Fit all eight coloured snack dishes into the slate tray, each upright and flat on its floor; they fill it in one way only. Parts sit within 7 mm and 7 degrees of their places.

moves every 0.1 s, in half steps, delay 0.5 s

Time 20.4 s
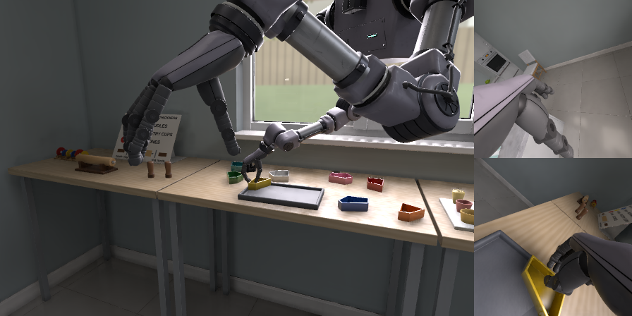C513 R517595560504600498404504529014t515532624i522562625m505561625r489540566l473538559e616520562 L485517345500600500598500522096t515512623i526395624m505394625r484394622l460398603e574508376

R495464530500514500500
R494466544500524500500
R493472556501530502500
R493480565501534502500
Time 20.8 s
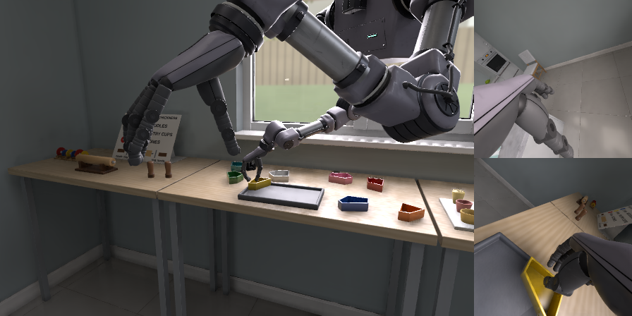C513 R517592560504600498404504529018t515530624i522563625m505563625r489540566l473538559e616520563 L485517345500600500598500522096t515512623i526395624m505394625r484394622l460398603e574508376

R494490566502534499500
R492496563502534499500
R491496561501534502500
R493496565501534502500
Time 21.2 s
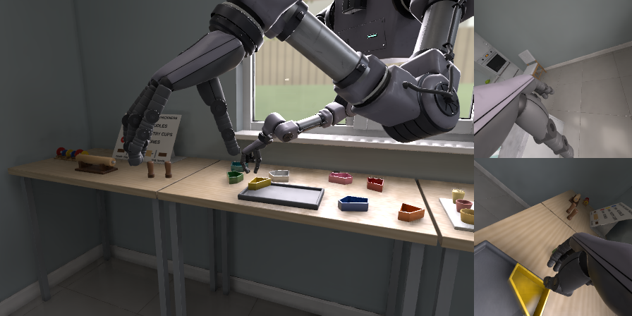C513 R516585566503600498408504538018t515530624i522563625m505563625r489540566l473538559e616516571 L485517345500600500598500522096t515512623i526395624m505394625r484394622l460398603e574508376

R494498566503534501500
R491498565502534499500
R492500563502534499500
R493500565503534501500
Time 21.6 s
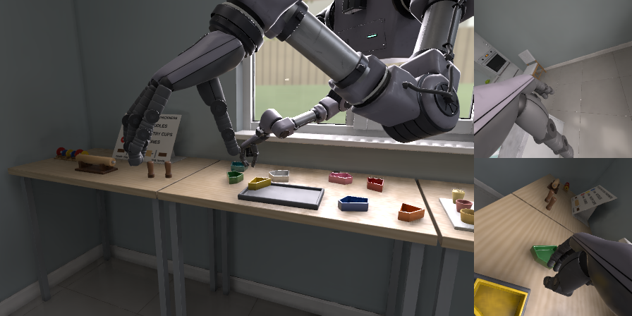C513 R515582579502600497420504560018t515530624i522563625m505563625r489540566l473538559e611511581 L485517345500600500598500522096t515512623i526395624m505394625r484394622l460398603e574508376

R492500563503532501500
R490500564502532499500
R490500564502534499500
R491498565502536499500
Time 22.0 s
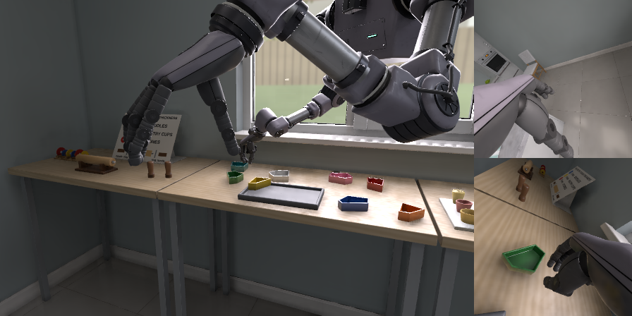C513 R513582593501600497437503578018t515530624i522563625m505563625r489540566l473538559e606507589 L485517345500600500598500522096t515512623i526395624m505394625r484394622l460398603e574508376

R492500563502534499500
R490500564502532499500
R489504562503532501500
R489506562503534501500
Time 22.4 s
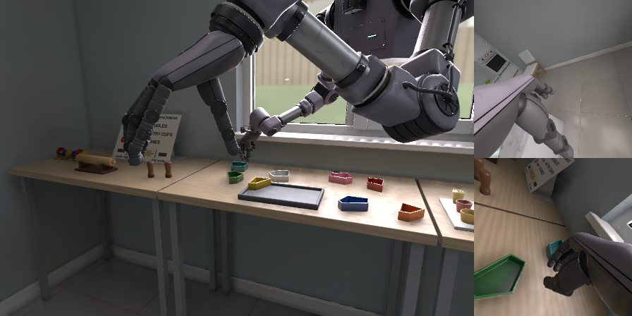C513 R511582607500600498458502591018t515530624i522563625m505563625r489540566l473538559e599505594 L485517345500600500598500522096t515512623i526395624m505394625r484394622l460398603e574508376

R492510563502534499500
R491516565502534499500
R491524561502532499500
R493528551502528499500
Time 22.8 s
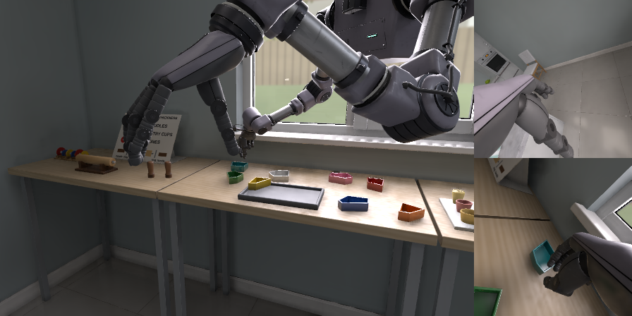C513 R509582621500600499482501598018t515530624i522563625m505563625r489540566l473538559e591504596 L485517345500600500598500522096t515512623i526395624m505394625r484394622l460398603e574508376

R494526541503522501500
R497522529503516501500
R498514517502510499500
R499506507
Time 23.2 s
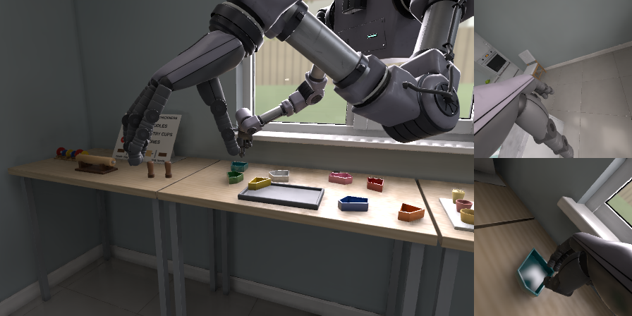C513 R507584634500600499507501600018t515530624i522563625m505563625r489540566l473538559e582506594 L485517345500600500598500522096t515512623i526395624m505394625r484394622l460398603e574508376

hold
hold
R500502500
hold
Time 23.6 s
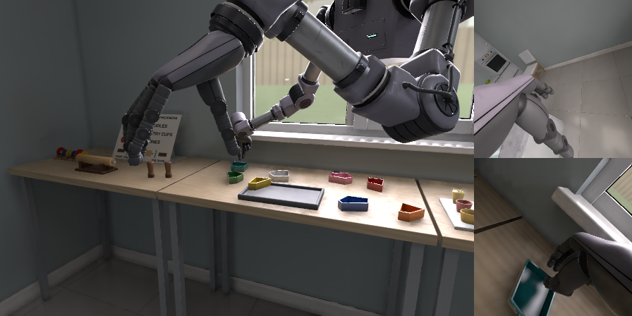C513 R506589643500600500524500597018t515530624i522563625m505563625r489540566l473538559e571510588 L485517345500600500598500522096t515512623i526395624m505394625r484394622l460398603e574508376

hold
R500504500
R502510499
R503516501
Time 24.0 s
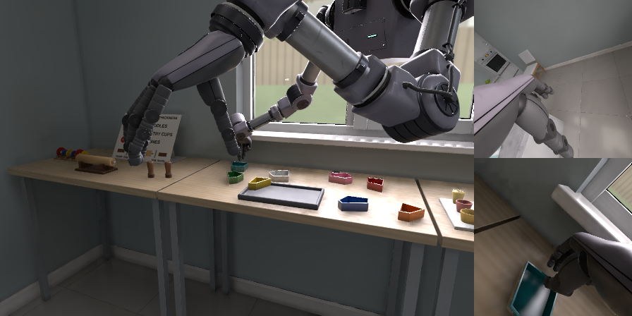C513 R506590644500600500526500597018t515530624i522563625m505563625r489540566l473538559e569510587 L485517345500600500598500522096t515512623i526395624m505394625r484394622l460398603e574508376

R503522501
R503524501
R503524501
R503518501
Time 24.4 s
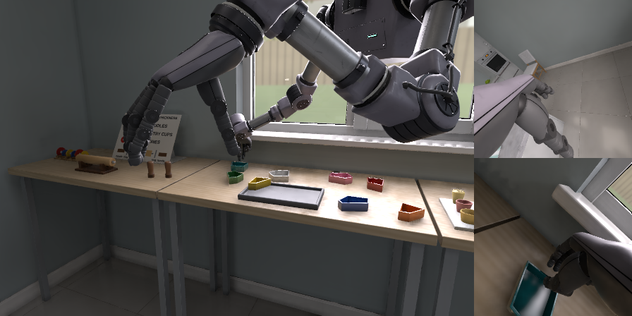C513 R506590644500600500526500597018t515530624i522563625m505563625r489540566l473538559e568511587 L485517345500600500598500522096t515512623i526395624m505394625r484394622l460398603e574508376

R500512500
R500506500
R499502498498500501500
hold
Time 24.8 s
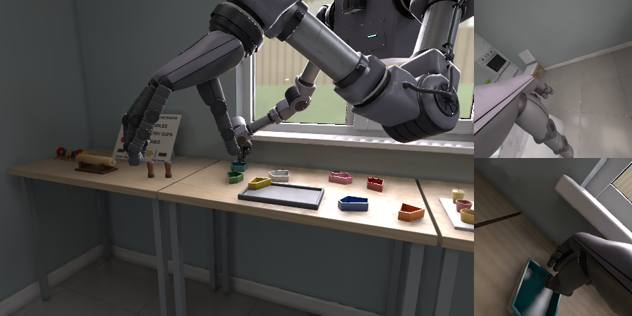C513 R506595645500600500526500597018t515530624i522563625m505563625r489540566l473538559e566512584 L485517345500600500598500522096t515512623i526395624m505394625r484394622l460398603e574508376

hold
Rt500501500i500499500m500499500
Rt500505500i500496500m500496500
hold
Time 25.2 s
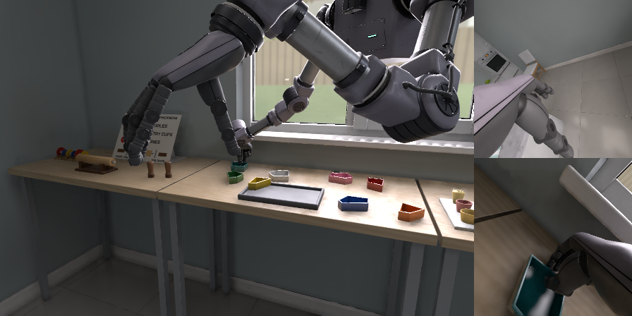C513 R506598645500600500526500597018t515530624i522563625m505563625r489540566l473538559e564513582 L485517345500600500598500522096t515512623i526395624m505394625r484394622l460398603e574508376

Ri500496500m500495500
Rt500504500i500496500m500495500
Ri500496500m500495500
Rt500504500i500495500m500495500
Rt500504500i500495500m500495500
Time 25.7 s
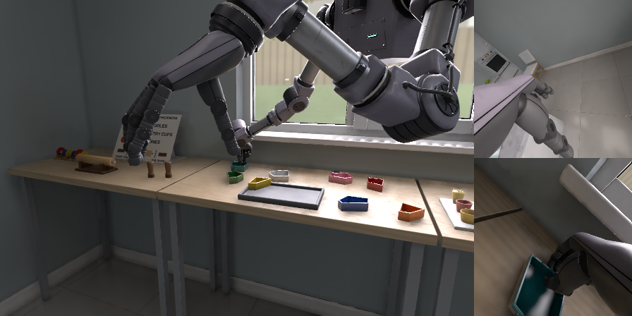C513 R506598645500600499526500597014t515533624i522561625m505561625r489540566l473538559e564513582 L485517345500600500598500522096t515512623i526395624m505394625r484394622l460398603e574508376

Rt500504500i500495500m500501500
Rt500504499i500498499m500498499
Rt502515494i499493497m500493496r500500498l500500498
Rt503524489i499488494m500487494r500500497
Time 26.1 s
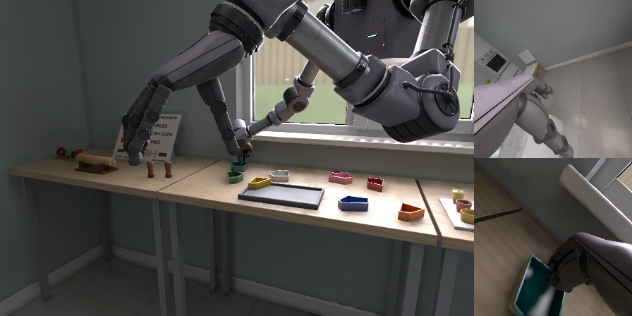C513 R506598645500600500526500597004t515537624i521557625m505556625r489540566l473538559e564513582 L485517345500600500598500522096t515512623i526395624m505394625r484394622l460398603e574508376

Rt503526487i499486493m500487493l500500497
Rt503526488i499485494m500487493r500500497
Rr500500497l500500498
Rl500500498
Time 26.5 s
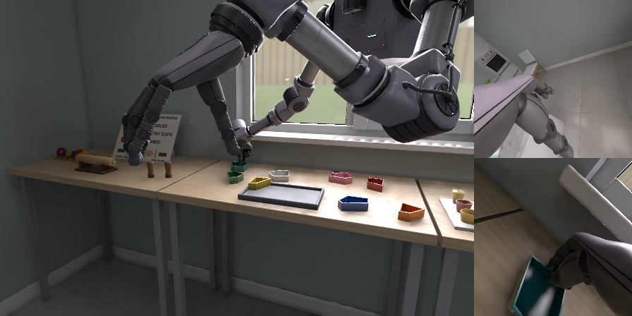C513 R506597645500600500526500597001t515538625i521555626m505555625r489540566l473538559e564513582 L485517345500600500598500522096t515512623i526395624m505394625r484394622l460398603e574508376

Rr500500497l500500498
R500498500
R501494502r500501497l500501498
R501486502
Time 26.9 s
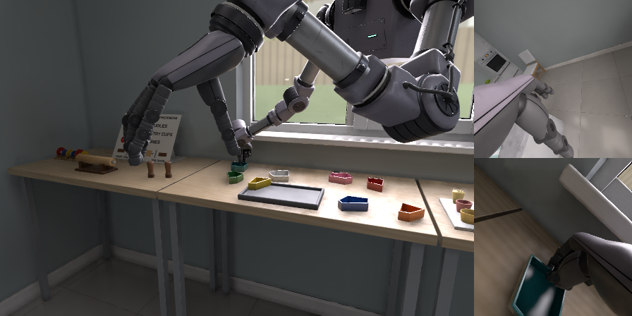C513 R506598644500600500526500597000t515541624i521554625m505553625r489540563l473538556e564513582 L485517345500600500598500522096t515512623i526395624m505394625r484394622l460398603e574508376

R501476502
R498468501r500501498l500501498
R497462499500498500500
R499460494500494500500
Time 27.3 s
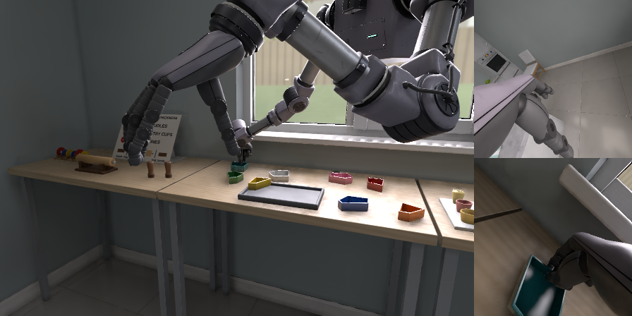C513 R507598644500600500526500597000t515540624i521554625m505553625r489540559l473538554e565513583 L485517345500600500598500522096t515512623i526395624m505394625r484394622l460398603e574508376

R501462481500484500500
R504466469500476500500
R505474457500470500500
R504482455497466499500
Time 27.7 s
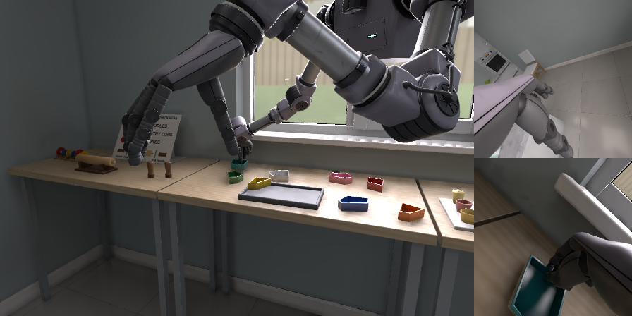C513 R507593645500600500526500597000t515540624i521554625m505553625r488541557l473539552e568511586 L485517345500600500598500522096t515512623i526395624m505394625r484394622l460398603e574508376

R504490455497464499500
R505492454498464501500
R505494453498466501500
R504496451499466498500
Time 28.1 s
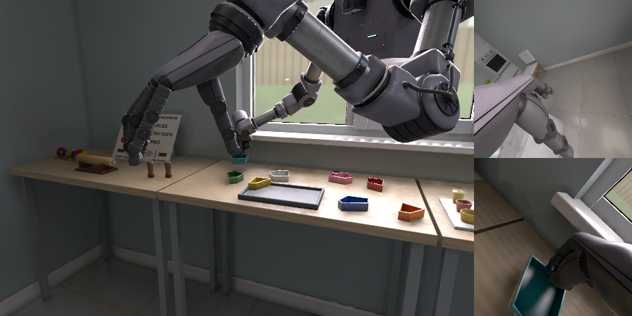C513 R507585641500600501515499599000t515540624i521554625m505553625r488542556l472540551e577507592 L485517345500600500598500522096t515512623i526395624m505394625r484394622l460398603e574508376

R502498452500464500500
R503498453500466500500
R504498455500464500500
R502498456497466499500
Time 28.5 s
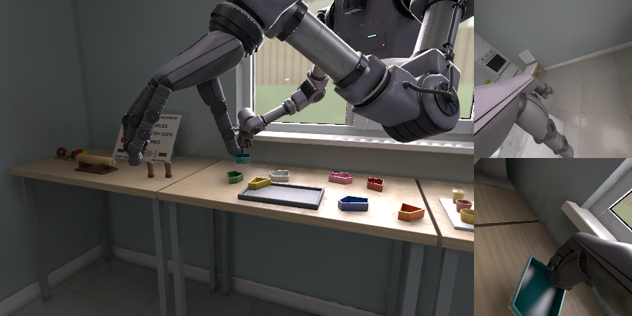C513 R508583631500600500490500600000t515540624i521554625m505553625r488542556l472540551e587503597 L485517345500600500598500522096t515512623i526395624m505394625r484394622l460398603e574508376

R504500455497466499500
R504500455498464501500
R504500455500464500500
R504500455500466500500
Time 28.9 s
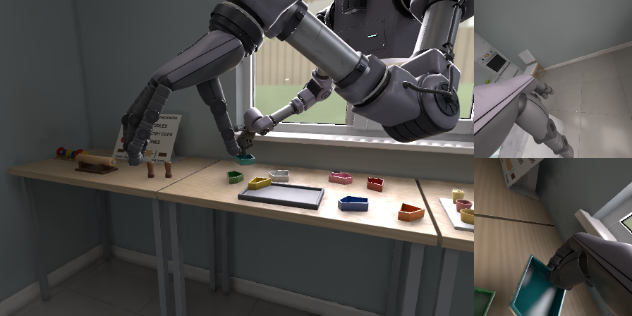C513 R509582620500600501462499593000t515540624i521554625m505553625r488542556l472540551e595501598 L485517345500600500598500522096t515512623i526395624m505394625r484394622l460398603e574508376

R503498453500466500500
R504500455498466501500
R504500455498466501500
R503500453499464498500t504526487i499485493m500489494r500501500l500501500
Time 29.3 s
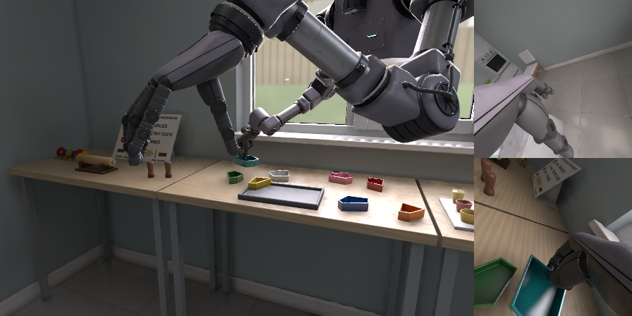C513 R509582611500600501442500582000t515540624i521554625m505553625r488542556l472540551e599500598 L485517345500600500598500522096t515512623i526395624m505394625r484394622l460398603e574508376

R503500453499464498500
R502500456500466500500
R504500455498466501500
R503500453498464501500
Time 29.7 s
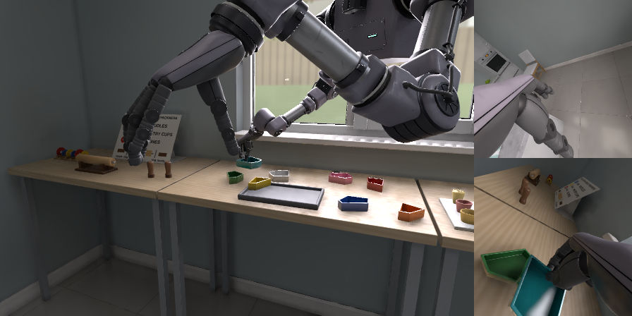C513 R510582600500600501421499562000t515540624i521554625m505553625r488542556l472540551e604500597 L485517345500600500598500522096t515512623i526395624m505394625r484394622l460398603e574508376

R504500455500466500500
R505500453500466500500
R505500453499466498500
R503498453499464498500
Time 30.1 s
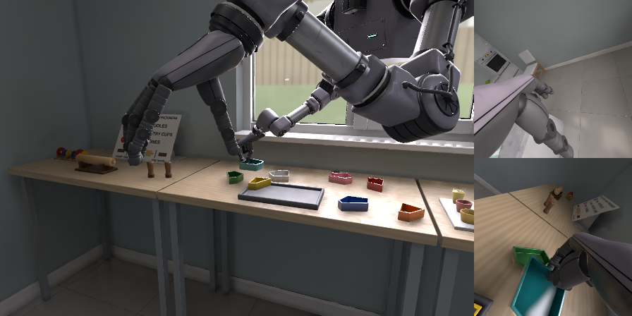C513 R511582592500600502410499543000t515540624i521554625m505553625r488543556l472540551e607501595 L485517345500600500598500522096t515512623i526395624m505394625r484394622l460398603e574508376

R503496453500464500500
R503496453500464500500
R503498453499466498500
R503498453499466498500
